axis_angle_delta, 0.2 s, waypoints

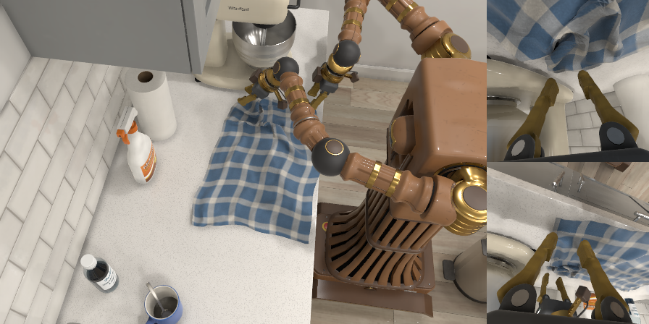R 388 -164 58, 30 2 -96, -6 100 0, 36. L 597 -155 48, 54 -17 -82, 31 95 0, 36. Camera 487 723 1118, 7 -51 -86, -99 -14 0

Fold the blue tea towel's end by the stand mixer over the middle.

right position: 1.0 -0.3 -1.1; rotation: 0.10 -0.70 0.71 4.3
left position: 0.4 -0.3 -1.1; rotation: -0.09 -0.28 -0.96 1.8
